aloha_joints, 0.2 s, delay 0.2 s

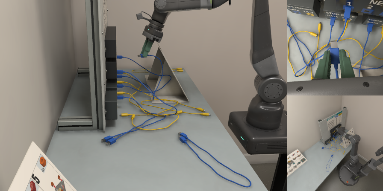R joints 16 25 72 13 64 -34, 593 -168 267, 38 10 -92, 25 -97 -1, 15. Torso joints 437. Base. Camera 713 1087 613, -9 -91 -40, -100 9 2
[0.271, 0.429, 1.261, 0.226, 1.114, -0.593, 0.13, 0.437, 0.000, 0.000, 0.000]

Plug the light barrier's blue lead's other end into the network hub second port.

[0.287, 0.635, 1.146, 0.131, 0.979, -0.349, 0.00, 0.437, 0.000, 0.000, 0.000]
